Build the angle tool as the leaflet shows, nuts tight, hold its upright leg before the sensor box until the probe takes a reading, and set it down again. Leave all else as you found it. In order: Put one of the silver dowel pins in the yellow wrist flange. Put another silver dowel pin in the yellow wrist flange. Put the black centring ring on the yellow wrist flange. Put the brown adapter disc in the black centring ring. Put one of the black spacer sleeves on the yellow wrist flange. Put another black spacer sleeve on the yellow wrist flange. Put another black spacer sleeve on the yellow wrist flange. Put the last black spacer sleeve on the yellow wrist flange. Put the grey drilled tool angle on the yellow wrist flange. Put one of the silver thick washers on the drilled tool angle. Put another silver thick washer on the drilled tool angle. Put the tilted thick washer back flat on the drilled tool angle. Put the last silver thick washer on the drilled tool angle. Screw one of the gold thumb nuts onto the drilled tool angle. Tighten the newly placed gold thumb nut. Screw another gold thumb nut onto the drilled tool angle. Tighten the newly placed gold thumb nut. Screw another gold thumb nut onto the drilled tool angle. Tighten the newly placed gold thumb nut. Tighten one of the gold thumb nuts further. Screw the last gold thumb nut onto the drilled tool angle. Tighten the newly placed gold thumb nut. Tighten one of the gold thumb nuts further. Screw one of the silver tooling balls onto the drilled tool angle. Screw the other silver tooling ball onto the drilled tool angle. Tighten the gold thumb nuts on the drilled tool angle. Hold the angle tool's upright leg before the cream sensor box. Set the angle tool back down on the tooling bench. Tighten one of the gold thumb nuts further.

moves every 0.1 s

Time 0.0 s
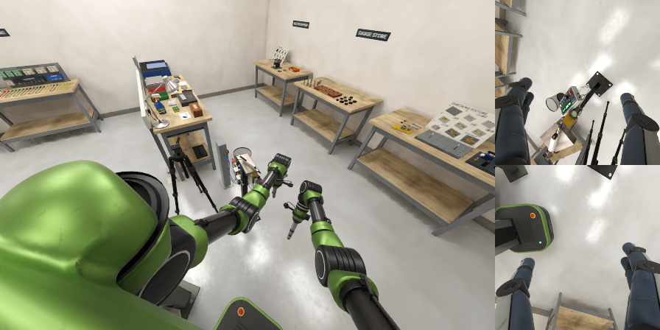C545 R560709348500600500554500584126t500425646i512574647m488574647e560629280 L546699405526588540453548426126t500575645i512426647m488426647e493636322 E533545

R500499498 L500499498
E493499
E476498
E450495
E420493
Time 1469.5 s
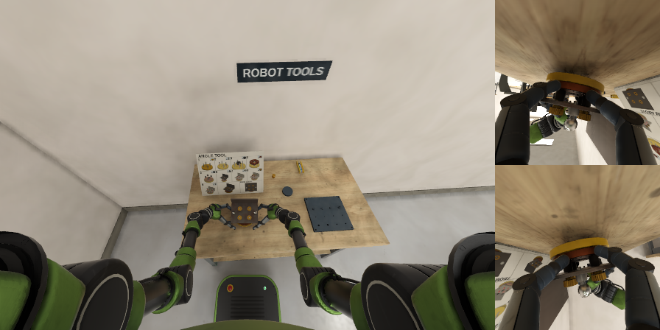C551 R511742346418557507492502400062t500479646i512533646m488585642e554658255 L476742345582557509490498600062t500521645i512467646m488416641e442658255 E500552

R495495499
hold
hold
hold
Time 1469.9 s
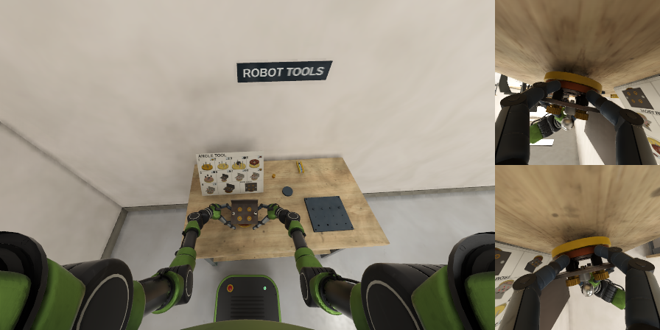C551 R511742346418557507492502400062t500480646i512533646m488585642e554658254 L476742346582557509491497600062t500521645i512467646m488416641e442658255 E500552

hold
hold
hold
hold
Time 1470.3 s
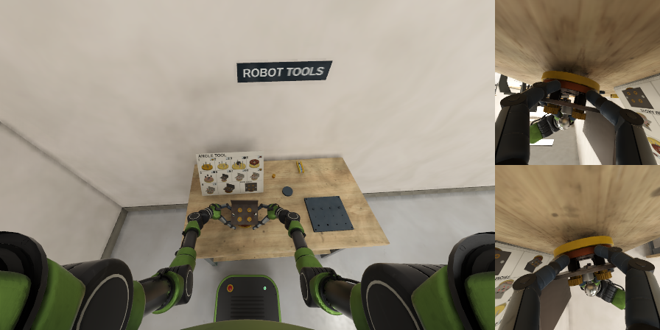C551 R511742346418557508492502400062t500480646i512533646m488585642e554658254 L476742346582557509490497600062t500521645i512467646m488416641e442658255 E500552

hold
hold
hold
hold
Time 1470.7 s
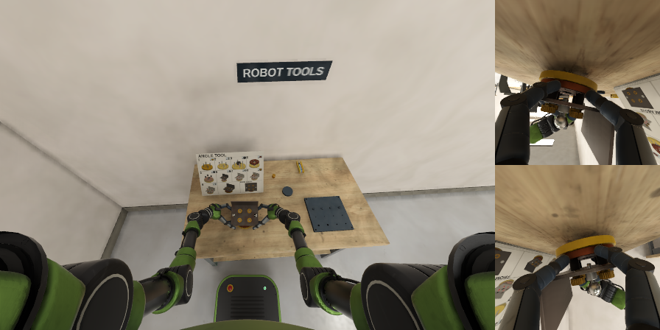C551 R512742346418557508492502400062t500480646i512533646m488585642e554658254 L476742346582557510491497599062t500521645i512467646m488416641e442658255 E500552

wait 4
Ri500499501
hold
hold
Ri500498502
Ri500498501
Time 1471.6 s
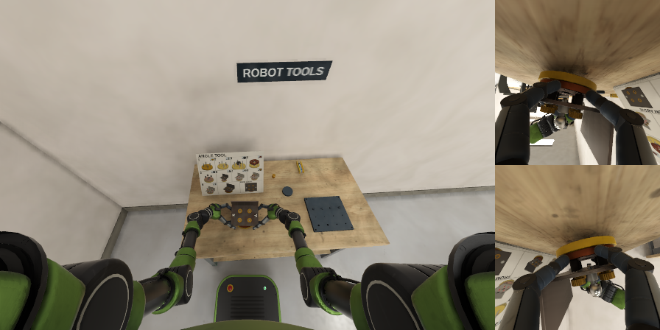C551 R512742345418557507492502400063t500479646i512533647m488585642e554658254 L476742346582557510490496599062t500521645i512468646m488416641e442658254 E500552

hold
Ri500497500
Ri500497499
hold
Ri500497498
hold
R494496499500500500500 L506497498499501500500
R494496499499499499500 L507498498498502500500
R493497499499498499500i500498501 L507498499498503501500
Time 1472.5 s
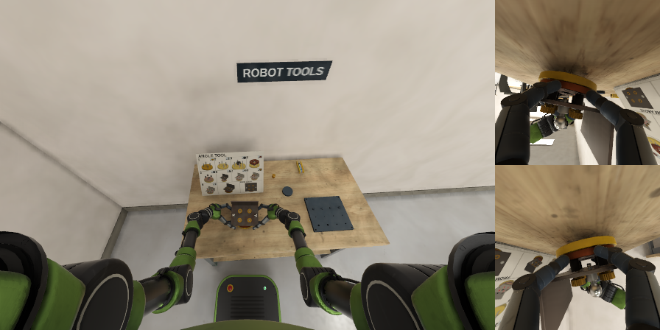C551 R512742345418557507492502400062t500479646i512532646m488585642e554658255 L476742346582556509491497600062t500521645i512468646m488416641e442658255 E500552

R493497499499497499500i500499502 L508498499497504501500
R493496499499496499500 L509498499497506501500
R493496500498496499500i500500503 L510498499496506501500
R492495500498495499500i500501502 L510498499496507501500
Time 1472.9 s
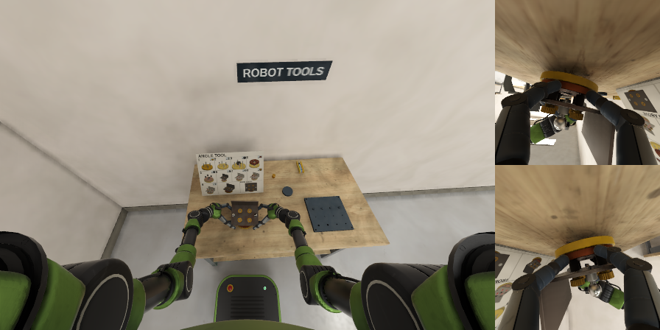C551 R512742345418558505494500400063t500479646i512532648m488585642e554658256 L476743346582557506493500600062t500521645i512468646m488416641e441657257 E500552

R492496500i500501501 L510498499496506501500
R492496499499496499500i500501499 L510497499497506501500
R492496499499496499500i500500497 L510497499498505501500
Ri500502496 L510496499498505501500
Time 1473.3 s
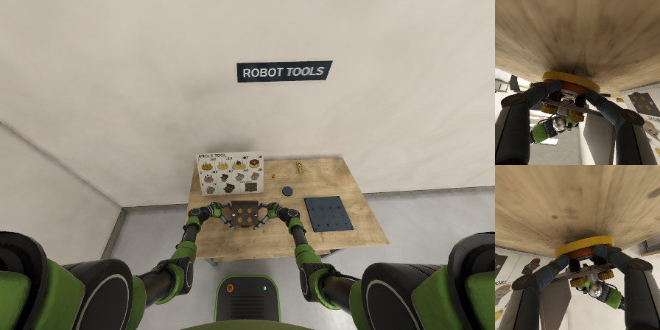C551 R512742346418558502496498400062t500480645i512532647m488585642e555657257 L477743346582557500497503600062t500521645i512468646m488416641e441657260 E500552

Ri500502496
R492497498
Ri500503500
Ri500503502
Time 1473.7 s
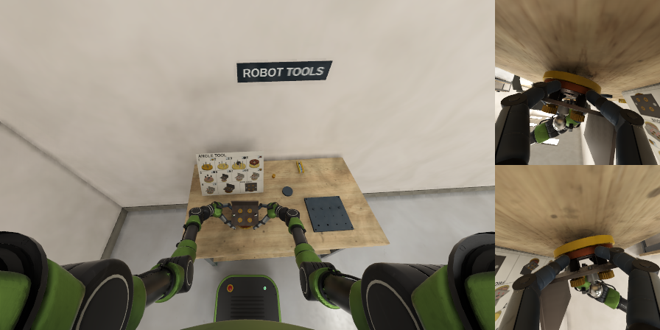C551 R511742346418558500498497400062t500480646i512534644m488585642e555657258 L478743346582557498500504600062t500521645i512468646m488416641e441657261 E500552

Ri500501503 L507496499
Ri500499502
Rt500499500
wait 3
R493496499499500499500 L507496499499500501500
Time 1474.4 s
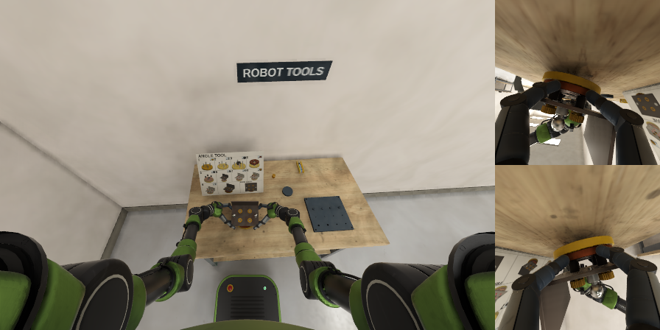C551 R511742345418558499499497400064t500479645i512535646m488585642e555657259 L478743346582557497501504600062t500521645i512467646m488416641e441656262 E500552

L507495499498500501500
R493496499498500499500 L507495499497500501500
R493495499497500499500 L507495499497501501500
R493495499496500499500t500501500 L508495499496500501500
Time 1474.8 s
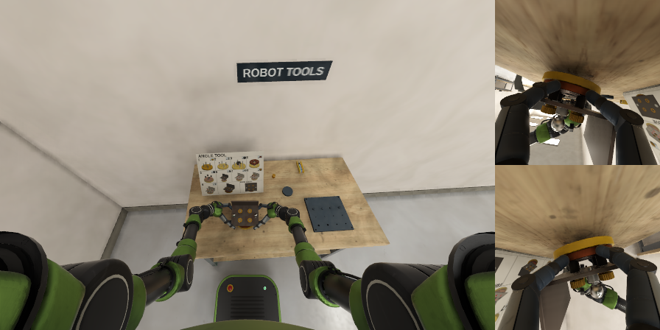C551 R511742345418558498499495400064t500479645i512535646m488585642e555657259 L478743346582558496501506600062t500521645i512467646m488416641e441656262 E500552

R493495499496499499500i500497501 L508494500496500501500
R493495499496499499500i500495501 L508494499496500501500
Rt500502500i500493501 L508494500496500501500
R493496499497500499500i500491501
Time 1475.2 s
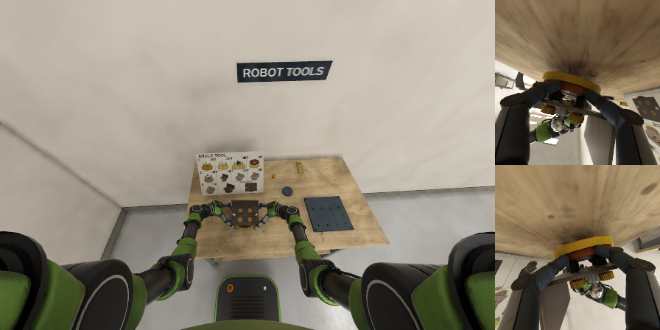C551 R511742345418558495499491400064t500478646i512535647m488585642e555657260 L478742346581558493501511599062t500521645i512467646m488416641e441656263 E500552

Rt500504500i500490500
R493497499t500505500i500488500 L507496499498500500500
Rt500506499i500487498
Rt500508499i500486497
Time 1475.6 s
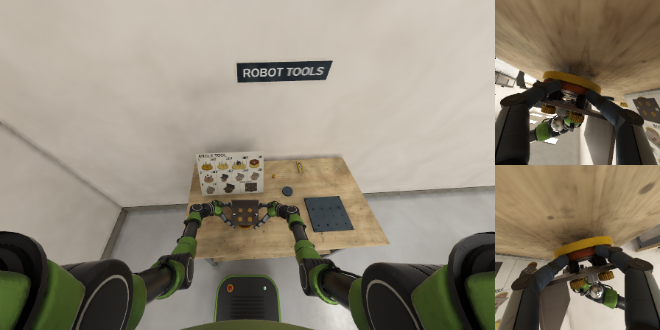C551 R511742345418558494499489401065t500478646i512534648m488585642e555657261 L478742346582557492501512599062t500521645i512467646m488416641e441656263 E500552

Rt500510498i500485496
Rt500511497
Rt500512496i500485496
Rt500513495i500485496
R493496498
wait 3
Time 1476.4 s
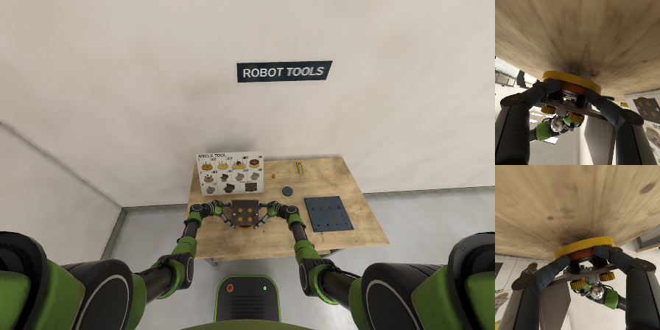C551 R511742346419558495499489401061t500480645i512532645m488585642e555657260 L478742346582557492501513599062t500521645i512467646m488416641e441656263 E500552

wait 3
Rt500499501i500502502
Rt500498502i500503504
Rt500497503i500501504
Rt500497502i500501504
Rt500501500i500503503
Ri500503501
Rt500503498i500504499 L507497498499500501500i500500501
Ri500503498
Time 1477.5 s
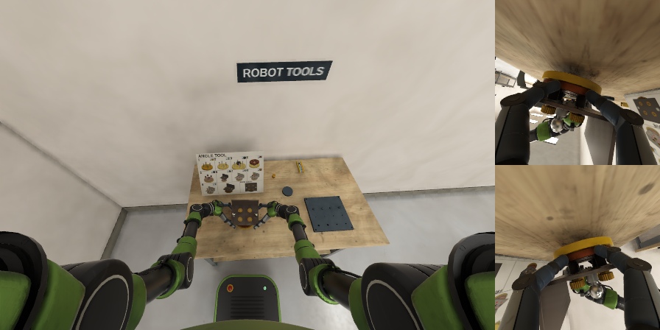C551 R511742345419558494499489401064t500478646i512533648m488585642e555657261 L478742346582557492501512599062t500521645i512467647m488416641e441656263 E500552

Ri500503496
Rt500501500i500503496 Li500500501
Rt500501500i500502497 Li500501501
Ri500504500 Li500501500
Ri500504502 L506496500
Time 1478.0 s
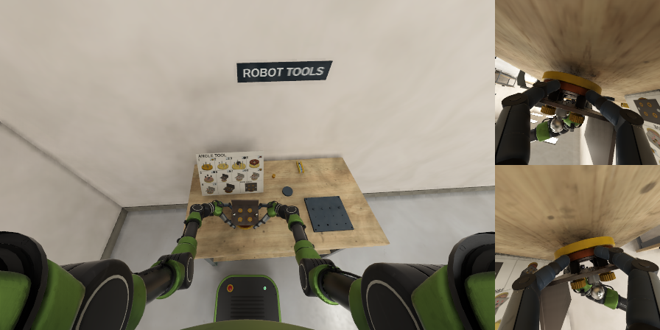C551 R511742346419558495499489401061t500480645i512532644m488585642e555657260 L478742346582557492501513599063t500521645i512466647m488416641e441656263 E500552

Rt500499501i500502503 Li500501499 B496500500
Ri500500504 Li500502498 B484500500
Rt500498501i500498504 Li500503498 B468500500
Ri500497504 Li500503498 B453500500
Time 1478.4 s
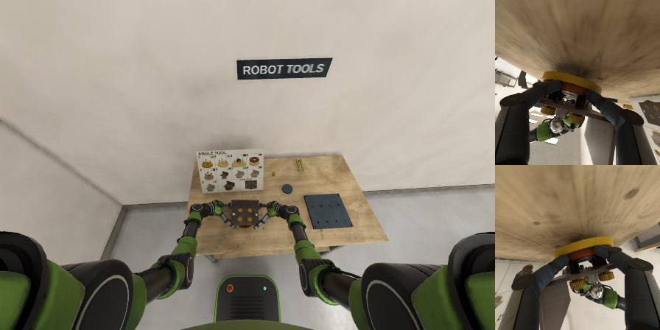C552 R511743343419558494499488401065t500477646i512533647m488585642e555657258 L478743343581557491502513599062t500521645i512467646m488416641e441656261 E500552

Rt500501499 Li500503499 B446500500
Rt500503499i500498501 Li500503500 B446500500
Ri500499499 Li500502501 B454500500
R494498505500501500500i500499497 Lt500499500i500502502 B468500500
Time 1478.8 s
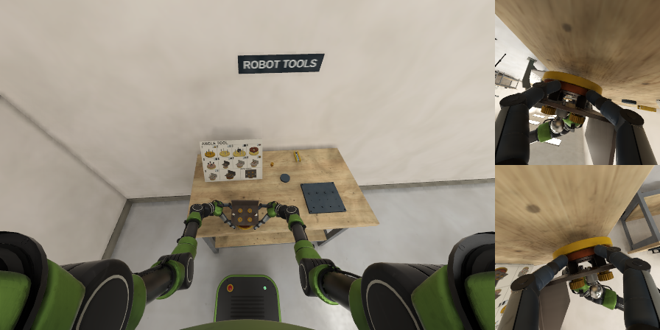C551 R511741347419558494500489401064t500477646i512533648m488585642e555657267 L478741348581558492502512599062t500521645i512468646m488416641e441656270 E500552

Ri500501496 Li500502502 B486500500
Rt500502500i500501496 Lt500498501i500502503
Rt500502499i500500496 Li500503502
Rt500502499i500501499 Li500505500
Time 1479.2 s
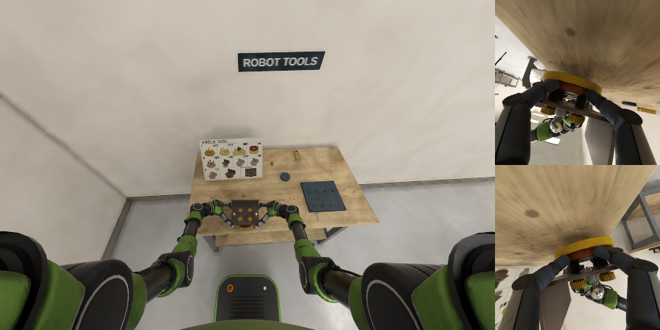C552 R511743345419558494499488401062t500479645i512531643m488585642e555656260 L478743345582557491501514599064t500521646i512464649m488416641e441656263 E500552

Ri500502502 Lt500499499i500508498
Rt500502500i500502503 Lt500499499i500509496
Rt500503500i500502503 Li500508496
Rt500503501i500500504 Lt500498499i500507496
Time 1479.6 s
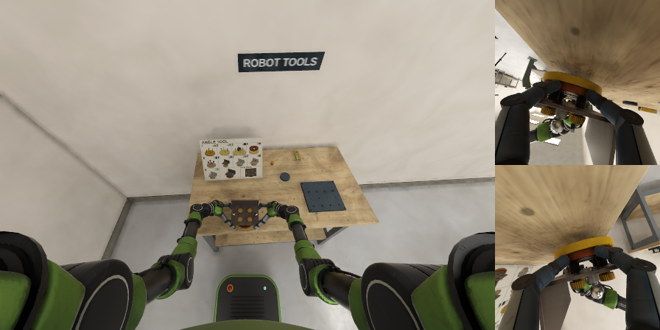C551 R511742346418558494499489401063t500479645i512533645m488585642e555657262 L478742346581557491502513599063t500521646i512467646m488416641e441656265 E500552

Ri500499504 Lt500497498i500508496
Li500507497
Rt500504499i500495502 Lt500496499i500506500
Rt500502499i500493500 Li500504503
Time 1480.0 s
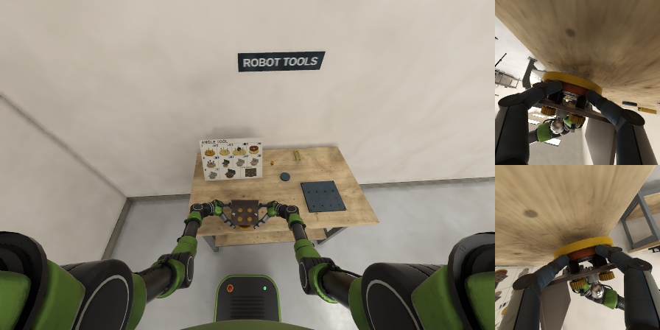C551 R511742345418558493500488401065t500478647i512535649m488585642e555657260 L478742345581558491502513599062t500521645i512469644m488416641e441656263 E500552

Rt500503498i500492498 Lt500495501i500505504
Rt500504497i500491496 Lt500494501i500506504
Rt500506496i500494496 Li500505504
Rt500507496i500494496 Lt500493499i500506502
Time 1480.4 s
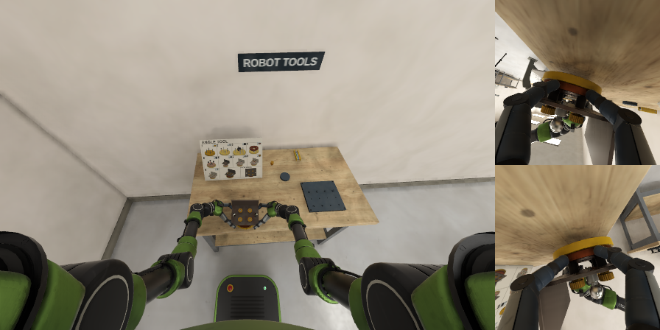C551 R511742345419558493500489401062t500479644i512532646m488585642e555657261 L478742346581558491502513599063t500521647i512464649m488416641e441656264 E500552

Rt500508497i500495497 Lt500493498i500508499
Rt500507499i500496499 Lt500493497i500510497
Rt500506501i500497502 Lt500494496i500507497
Rt500505503i500497504 Lt500495495i500505496
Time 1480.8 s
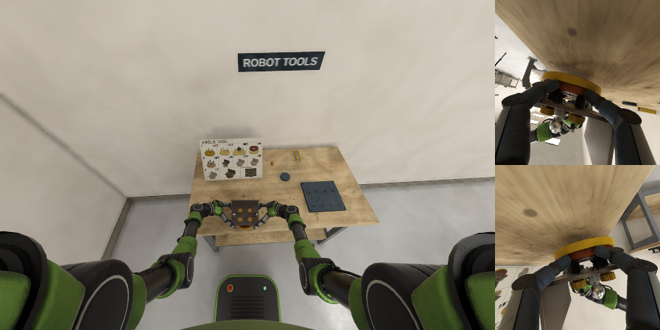C551 R511742346419558494499489401061t500481645i512533645m488585642e555657261 L478742346581558491502513599061t500518645i512464648m488416641e441656263 E500552

Rt500502504i500494504 Lt500497495i500505496
Rt500501503i500492504 Lt500501498i500507496
Rt500502500 Lt500505502i500510496
Rt500503497i500489500 Lt500508506i500511498
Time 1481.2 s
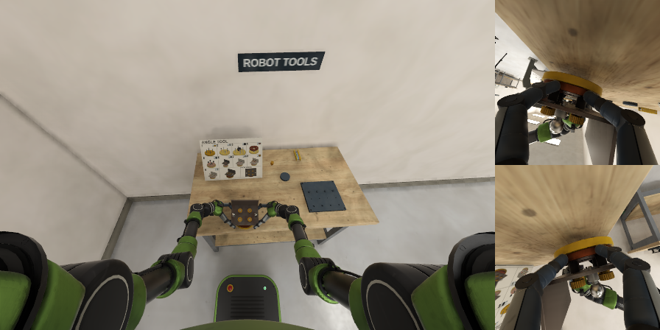C551 R511742346419558494500489401066t500477649i512534649m488585642e555657261 L478742346581558491502513599060t500518642i512467645m488416641e441656264 E500552

Rt500503497i500488497 Lt500506505i500511500
Rt500506494i500493496 Lt500507506i500511502
Rt500508493i500498496 Lt500508506i500511503
Rt500510492i500502496 Lt500509506i500510503
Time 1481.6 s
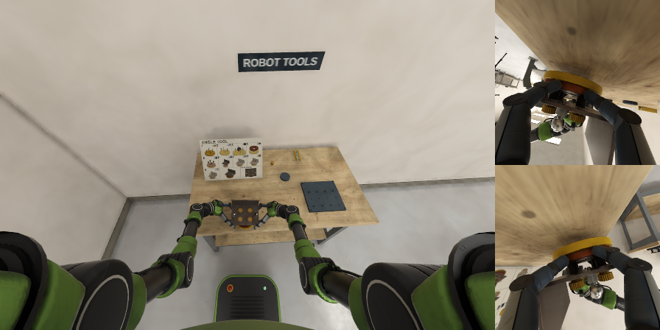C551 R511743345419558493500488401062t500478644i512530646m488585642e555657261 L478742346582557491502513599060t500519645i512468647m488416641e441656264 E500552

Rt500511494i500503497 Lt500512506i500509502
Rt500507499i500504498 Lt500514504i500509499
Rt500498504i500504501 Lt500516503i500510496
Rt500495505i500503503 Lt500518501i500505496
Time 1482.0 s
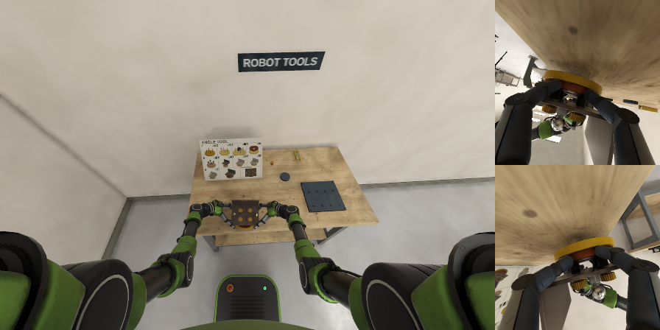C551 R511742346418557494499489401058t500484642i512533644m488585642e555657261 L478742345582556491502513599060t500519647i512469648m488416641e441656264 E500552

Rt500495504i500498504 Lt500519499i500501496
Rt500495503i500496504 Lt500519499i500498496
Rt500493505i500496504 Lt500517499i500492497
R493496497t500492506 Lt500513500i500489501
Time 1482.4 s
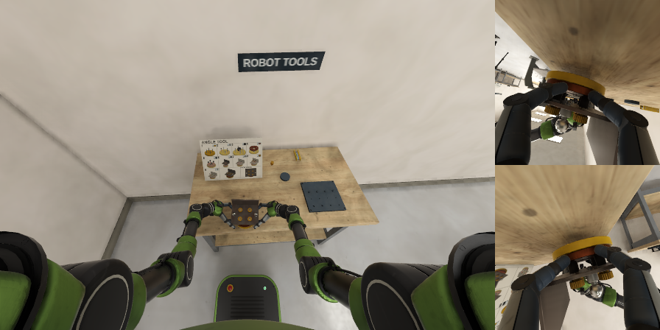C551 R511742346418557493500488401062t500481645i512535649m488585642e555657262 L478742345582556490503513599067t500530645i512475642m488416641e441656265 E500552

Rt500491506i500495500 Lt500509502i500489504
Rt500489506i500491497 Lt500492501i500496504
Rt500486505i500495497 Lt500489501i500498504
Rt500483504i500497497 Lt500488500i500500504
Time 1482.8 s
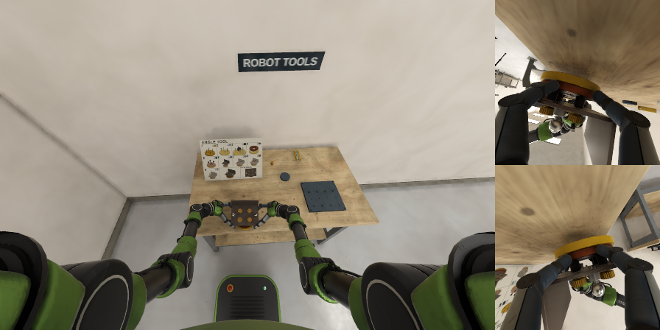C551 R511742345418556493500488401061t500483647i512536648m488585642e555657261 L478742346582557492502512599073t500530646i512464647m488416641e441656264 E500552

Rt500480502i500496496 Li500503504
Rt500478501i500496496 Li500509502
Rt500478500i500495496 Li500510499
Rt500478499i500500499 Li500508498
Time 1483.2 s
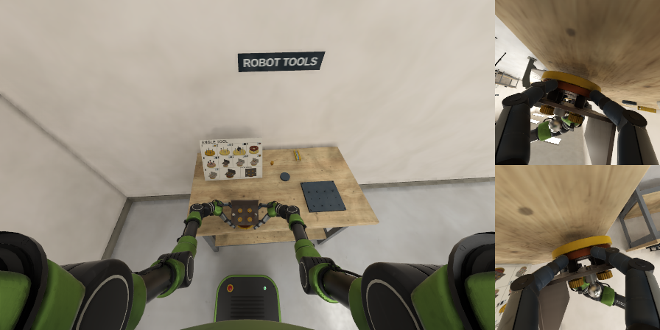C551 R511742345417556492501488401061t500477645i512525643m488585642e555657261 L478742346582557491502513599070t500527646i512463649m488416641e441656264 E500552

Ri500505502 Li500506497
Rt500484502i500508504 Li500506496
Rt500489504
Ri500508503 Li500507496
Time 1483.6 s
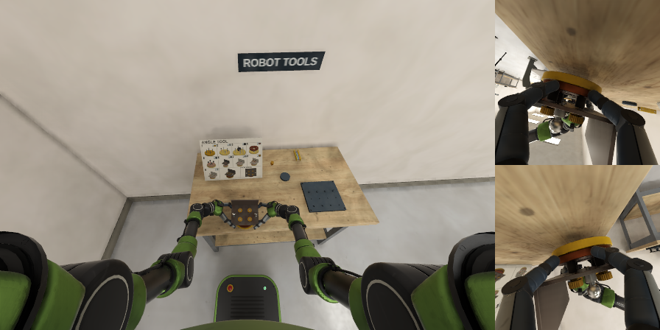C551 R511742345418557493501489401075t500464646i512527645m488585642e555657261 L478742346581557491502513599067t500524646i512465646m488416641e441656264 E500552

Rt500499501i500511503 Li500509497
Ri500512503 Li500510498
Ri500513503 Li500511500
Ri500515502 Li500512502
Ri500514501 Li500510503
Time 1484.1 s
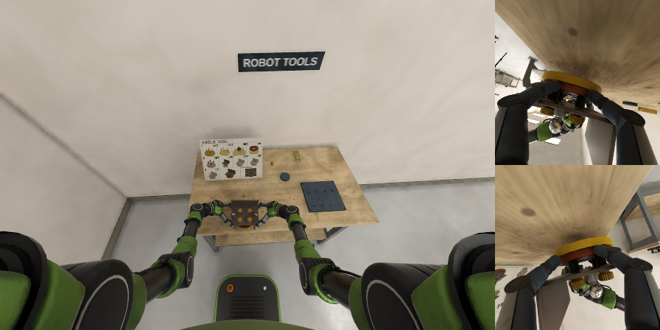C551 R511742345419558493500489401076t500466647i512533648m488585642e555657261 L478742346581557490502514599066t500524646i512467645m488416641e441656264 E500552

Ri500513500 Li500510503
Ri500511499 Li500511503
Ri500508498
Ri500504497 Li500513500
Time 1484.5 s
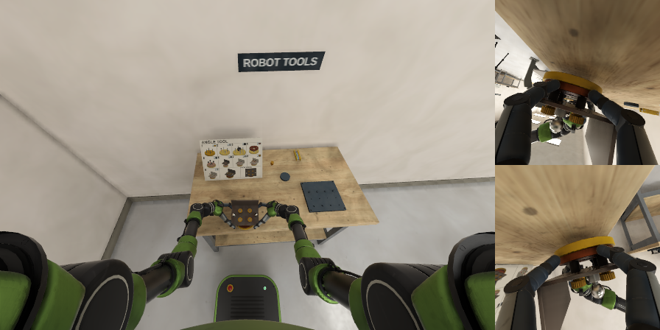C551 R511742346419558494500490401079t500465647i512537647m488585642e555657261 L478742345581558489503514599067t500525646i512466649m488416641e441656264 E500552

Ri500500498 Li500514497
Ri500495499 Li500511496
Ri500491500 Li500507496
Ri500488501 Li500505496
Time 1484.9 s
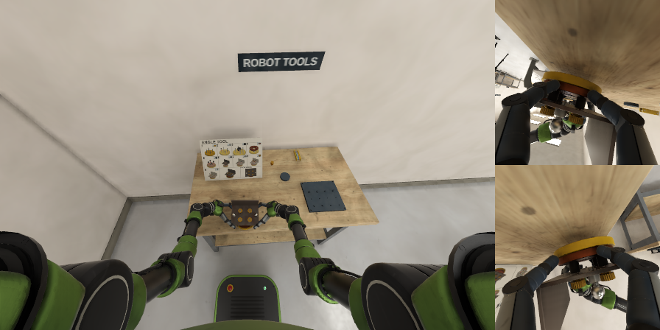C551 R511742345418558493501489401081t500462647i512535645m488585642e555657261 L478742346581558490503514599066t500523646i512465648m488416641e441656264 E500552

Ri500487502 Li500505496
Ri500488503 Li500507496
Ri500487502 Li500509496
Ri500485500 Li500511498
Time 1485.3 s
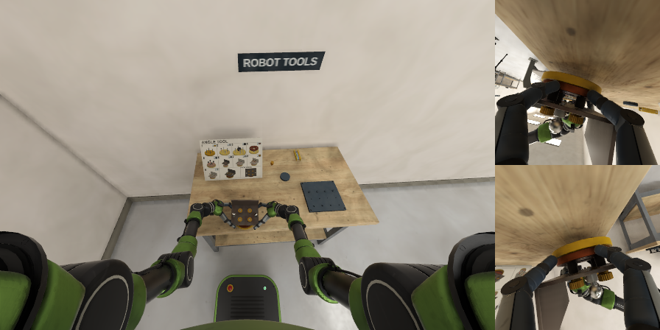C551 R511742345419558492501488401081t500460647i512533649m488585642e555657261 L478742346581558490503513599065t500523646i512467644m488416641e441656264 E500552

Ri500485498 Li500512500
Ri500487496 Li500511502
Ri500492496 Lt500495499i500510503
Ri500497496 Lt500491498i500510504
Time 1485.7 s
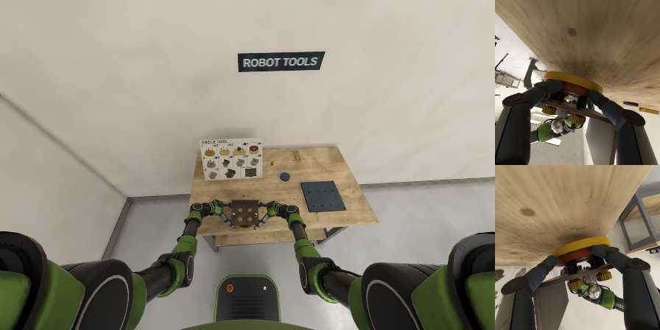C551 R511742345419558492502489401079t500461647i512530647m488585642e555657261 L478742346581558490503513599065t500525646i512469646m488416641e441656264 E500552

Ri500500496 Lt500487496i500507503
Ri500502496 Lt500484496i500506502
Ri500504498 Lt500485495i500506499
Ri500505501 Lt500488496i500506496
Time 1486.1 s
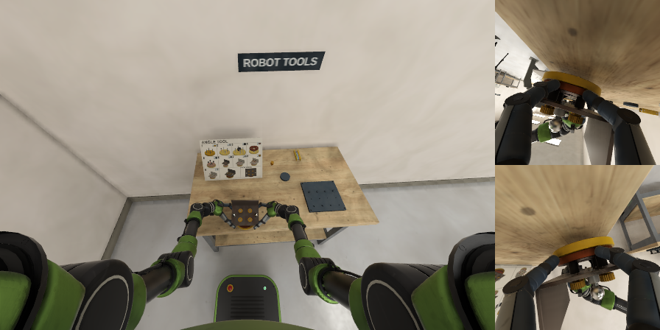C551 R511742345419558493501490401078t500464647i512533643m488585642e555657261 L478742346581558490503514599057t500515644i512465649m488416641e441656264 E500552

Ri500502504 Lt500493498i500503497
Ri500495504 Lt500503501i500503496
Ri500490504 Lt500512503i500505496
Ri500490504 Lt500519505i500508496
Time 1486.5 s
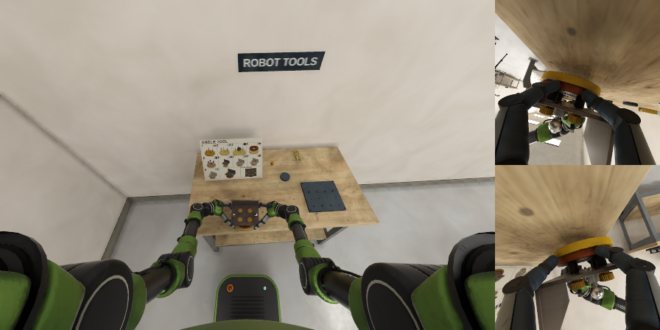C551 R511742345419558492501489401080t500462647i512534647m488585642e555657261 L478742346581558490503513599057t500516644i512468645m488416641e441656264 E500552

Ri500489503 Lt500523505i500508497
Ri500488501 Lt500526505i500505500
Ri500488498 Lt500526505i500501503
Ri500491496 Li500496504
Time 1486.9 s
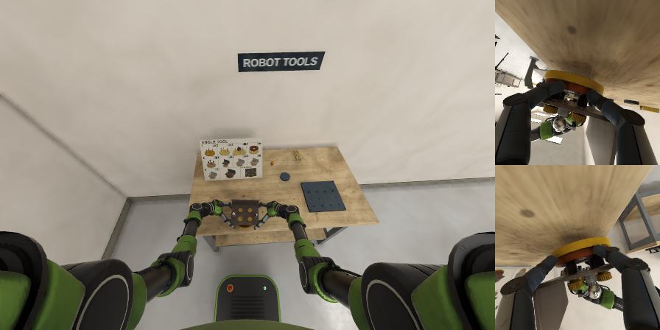C551 R511742345419558492502488401082t500460647i512532649m488585642e555657262 L478742346582556490504513599061t500523645i512474644m488416641e441656265 E500552

Ri500497496 Lt500522505i500492504
Ri500502496 Lt500504501i500486503
Ri500502496 Lt500486497i500481502
Ri500502496 Lt500482496i500477501
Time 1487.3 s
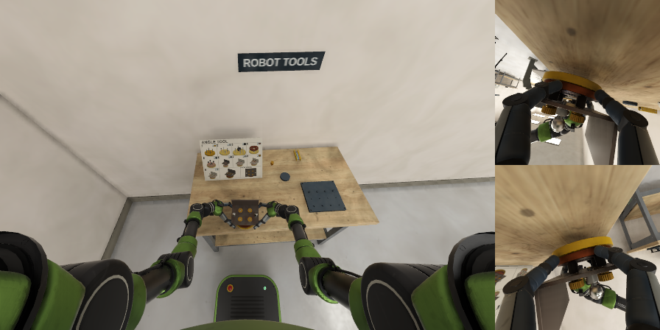C551 R511742345418557493500488401077t500464647i512532644m488585642e555657261 L478742346581557491502513599073t500531648i512467647m488416641e441656264 E500552

Ri500502498 Lt500486497i500477501
Ri500502502 Li500483499
Ri500501503 Li500495499
Ri500500503 Lt500498499i500507499
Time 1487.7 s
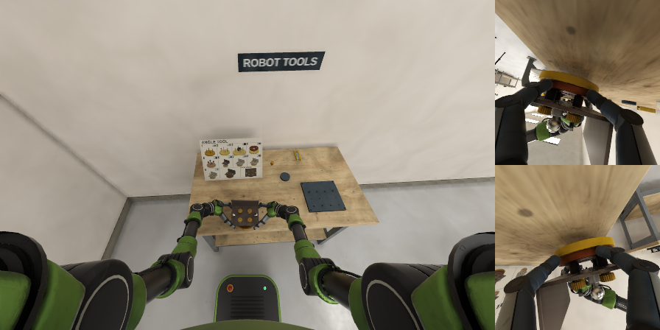C551 R511742345418557493500488401078t500465647i512535645m488585642e555657261 L478742346582557492501513599070t500522646i512455647m488414640e441656264 E500552

Ri500497503 Li500511499
Ri500494504 Li500511499
Ri500492504
Ri500491503 Li500508500
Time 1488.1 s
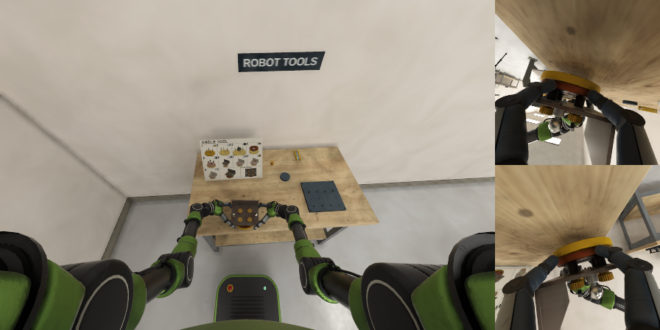C551 R511742345419558492501488401080t500462648i512534648m488585642e555657261 L478742346582557491502512599068t500524646i512461646m488415641e441656264 E500552

Ri500489501
Ri500489499
Ri500489496
Ri500493496
Ri500496496
Ri500496496
Ri500496497
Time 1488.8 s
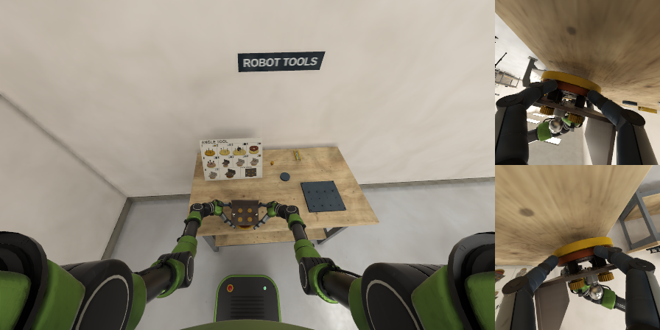C551 R511742345419558493501489401079t500462647i512532646m488585642e555657261 L478742346582557491502513599068t500524646i512462646m488415641e441656264 E500552

Ri500497499
Ri500499502
Ri500499504
Ri500497504
Ri500496504
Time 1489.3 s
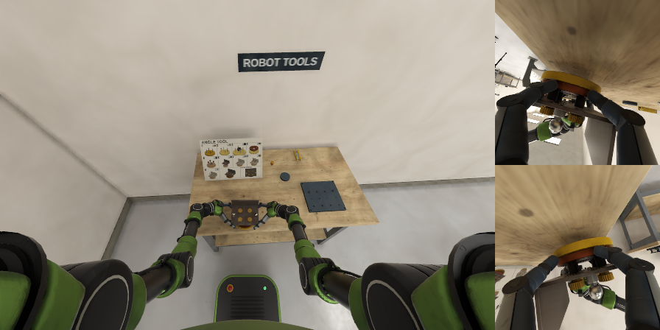C551 R511742345419558493501489401079t500462647i512532646m488585642e555657261 L478742346582557491502513599067t500523646i512463646m488415641e441656264 E500552

Ri500497504
Ri500499503 Li500508501
Ri500499502 Li500512500
Ri500499500 Li500516500
Ri500499498 Li500519499
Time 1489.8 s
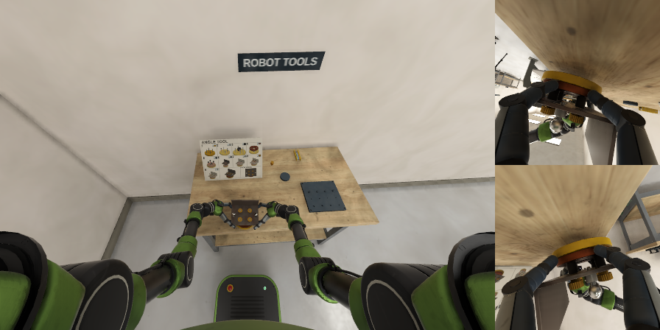C551 R511742345419558492501489401080t500461648i512533648m488585642e555657261 L478742346581557490503513599067t500524646i512464647m488415641e441656264 E500552

Ri500501496 Li500520498
Ri500503496 Li500521497
Ri500502496 Li500520495
Li500518495
